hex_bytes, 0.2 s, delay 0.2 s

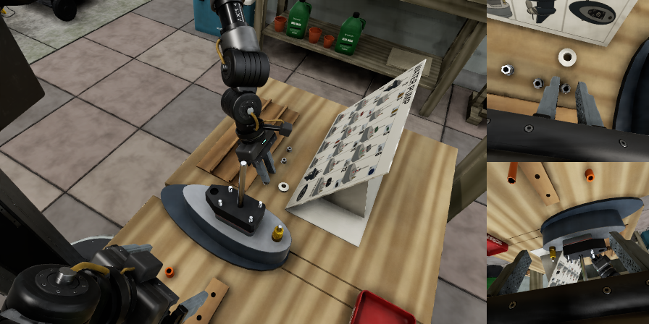R -88 476 160, 35 81 47, -80 0 60, 110. L 97 627 475, 38 90 -22, -50 0 -87, 23. Base. Camera 1468, 4 77 63, 100 -5 0

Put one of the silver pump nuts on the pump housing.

80080080080080080000D7E680982F800800800C9B800800800
